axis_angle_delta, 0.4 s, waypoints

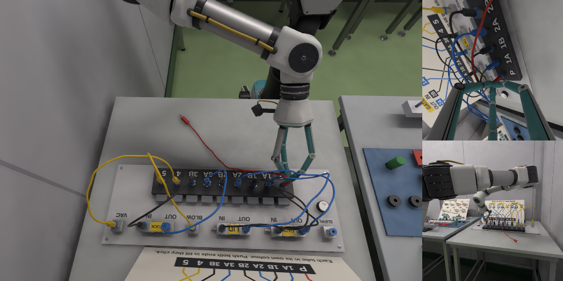R 604 -188 94, 66 4 -75, -44 82 -35, 0, tips 0 -4 200, 1 3 198, -4 3 200. Base. Camera 762 -381 654, -43 0 -90, 3 100 -1

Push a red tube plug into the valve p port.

position: -0.1 -0.1 -0.9; rotation: 0.09 0.98 -0.15 0.9; gripper: 1.5; thumb: 0.0 1.3 -0.5; index: -1.0 -0.8 -0.5; middle: 1.7 -0.9 -0.7
base: 0.0 0.0 0.0
